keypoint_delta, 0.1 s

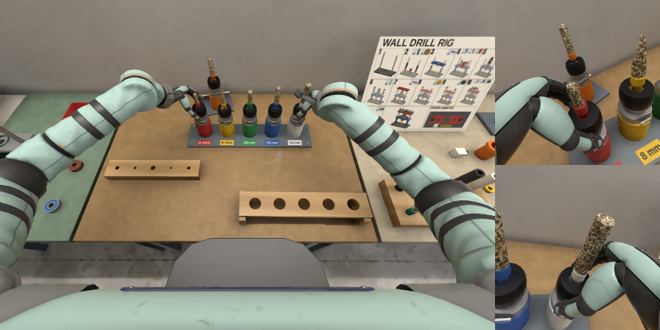R 171 473 468, -40 89 23, 49 0 87, 51, tips 11 6 105, 20 70 106, 5 70 106. L -160 472 469, 47 89 -2, 0 -2 -100, 50, tips 15 -6 105, 21 -69 105, 5 -69 105. Base. Head 0 56. Camera 1396, 0 87 49, 100 0 0

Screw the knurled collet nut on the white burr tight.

R510501524514498438455500465t501499500i500502500m501501500 L507499474522501554456500548t498500500i499498500m500497500 B500500500
